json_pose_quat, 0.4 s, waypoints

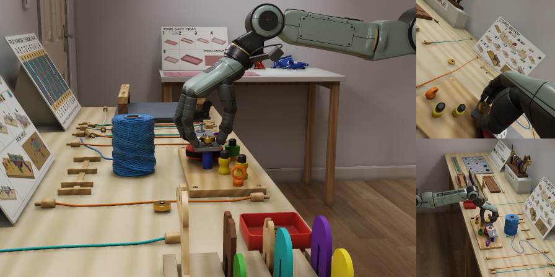R 599 129 82, 1 0 -100, 94 34 1, 37, tips 19 28 148, 31 84 150, 9 83 150, -13 48 79. Camera 514 1228 318, 7 -97 -21, -100 -8 1
{"arm": {"position": [0.599, 0.129, 0.082], "rotation": [0.001, 0.575, 0.818, 0.003], "gripper": 0.037, "thumb": [0.019, 0.028, 0.148], "index": [0.031, 0.084, 0.150], "middle": [0.009, 0.083, 0.150], "ring": [-0.013, 0.048, 0.079]}}

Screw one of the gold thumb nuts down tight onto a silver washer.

{"arm": {"position": [0.599, 0.129, 0.081], "rotation": [0.000, 0.576, 0.818, 0.002], "gripper": 0.025, "thumb": [0.020, 0.040, 0.146], "index": [0.030, 0.078, 0.149], "middle": [0.008, 0.076, 0.148]}}
